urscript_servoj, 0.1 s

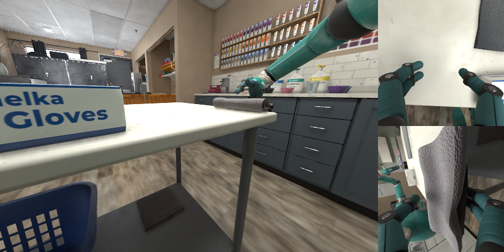R joints 100 96 -103 50 -6 105 -124, 457 -493 872, -1 87 -49, 1 -49 -87, 84, tips 0 -51 145, 12 50 146, -12 50 146. L joints 91 82 -24 116 -89 109 -35, 499 290 972, 30 0 -95, 1 -100 0, 70, tips 0 44 146, 12 -42 147, -12 -43 147. Torso joints 335. Head -34 14. Camera 166 -53 906, 80 -55 -25, -56 -83 0
servoj([1.7491, 1.6810, -1.7998, 0.8670, -0.1033, 1.8313, -2.1572]) # right
rq_move(85) # right
set_thumb([0.000, -0.051, 0.145]) # right
set_index([0.012, 0.050, 0.146]) # right
set_middle([-0.012, 0.050, 0.146]) # right
servoj([1.5808, 1.4309, -0.4109, 2.0302, -1.5618, 1.9027, -0.6083]) # left
rq_move(114) # left
set_thumb([0.000, 0.044, 0.146]) # left
set_index([0.012, -0.042, 0.147]) # left
set_middle([-0.012, -0.043, 0.147]) # left
set_torso([0.335])
set_head([-0.6003, 0.2492])

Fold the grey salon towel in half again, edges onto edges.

servoj([1.7539, 1.6885, -1.7967, 0.8860, -0.1067, 1.8189, -2.1507]) # right
rq_move(84) # right
set_index([0.012, 0.051, 0.146]) # right
set_index([0.012, -0.043, 0.147]) # left
